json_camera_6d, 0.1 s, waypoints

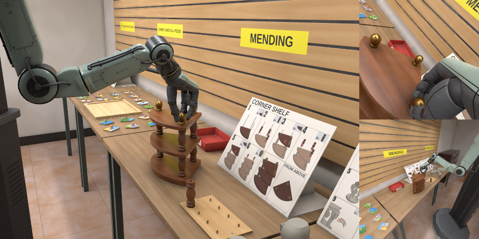R 4 -13 1187, 1 96 29, 63 -23 74, 16, tips 19 38 148, 27 72 149, 4 74 150, -13 52 67. Base. Camera 576, 0 -96 -29
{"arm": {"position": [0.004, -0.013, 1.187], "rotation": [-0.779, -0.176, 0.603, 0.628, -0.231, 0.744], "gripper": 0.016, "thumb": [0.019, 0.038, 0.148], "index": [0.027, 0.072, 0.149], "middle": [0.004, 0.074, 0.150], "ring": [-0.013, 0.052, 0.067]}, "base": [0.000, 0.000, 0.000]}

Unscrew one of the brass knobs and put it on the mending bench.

{"arm": {"position": [0.006, -0.014, 1.187], "rotation": [-0.830, -0.157, 0.535, 0.557, -0.245, 0.793], "gripper": 0.000, "thumb": [0.024, 0.087, 0.123], "index": [0.026, 0.047, 0.138], "middle": [0.007, 0.048, 0.135], "ring": [-0.013, 0.052, 0.067]}, "base": [0.000, 0.000, 0.001]}
